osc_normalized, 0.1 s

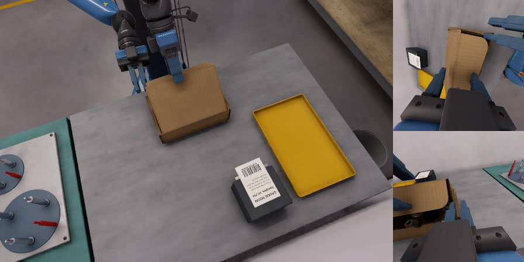R 422 -118 115, 96 -7 -27, -5 -100 6, 14. L 453 -11 167, 50 0 -87, -87 0 -50, 60. Base. Camera 887 -84 724, -40 11 -91, 35 94 -4

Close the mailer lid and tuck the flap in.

[-0.005, -0.052, 0.026, -0.076, 0.089, -0.010, 0.70, 0.000, 0.000, 0.000, 0.000, 0.000, 0.000, -0.28, 0.000, 0.000, 0.000]
